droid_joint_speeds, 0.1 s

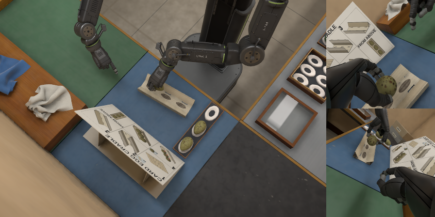R joints 54 34 -82 51 116 -48 -82, 553 -202 92, 0 0 -100, 24 97 0, 0, tips 27 66 79, 24 92 102, 5 34 54, -8 32 49, -18 31 46. L joints 24 15 -60 89 -4 -68 61, 480 16 92, 0 0 -100, -100 2 0, 39, tips 13 -12 105, 20 -64 105, 5 -64 105, -9 -36 47, -18 -35 43. Torso joints 912. Base. Camera 890 391 1419, -24 -20 -95, -64 77 1

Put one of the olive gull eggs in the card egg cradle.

[0.00, 0.00, 0.00, 0.00, 0.00, 0.00, 0.00, 1.00, 0.000, 0.000, 0.000, 0.000, 0.000, 0.000, 0.000, 0.000, 0.000, 0.000, 0.000, 0.000, 0.000, 0.000, 0.000, 0.00, -0.27, 0.02, -0.29, -0.20, -0.08, 0.23, 0.70, 0.000, 0.000, 0.000, 0.000, 0.000, 0.000, 0.000, 0.000, 0.000, 0.000, 0.000, 0.000, 0.000, 0.000, 0.000, 0.000, 0.000, 0.000, 0.00]
